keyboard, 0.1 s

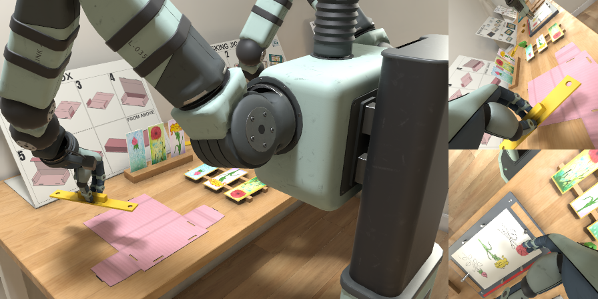R 161 409 1064, 65 37 67, -26 93 -27, 81, tips 12 -10 103, 20 89 104, 5 90 105, -8 34 55. L -255 410 670, 0 100 0, -24 0 -97, 7, tips 12 -29 104, 20 -48 106, 4 -49 105, -8 -35 47. Base. Camera 531, 0 43 90, 100 0 0

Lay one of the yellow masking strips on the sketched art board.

R> x1 L> x7 B 1 -18 -0.7
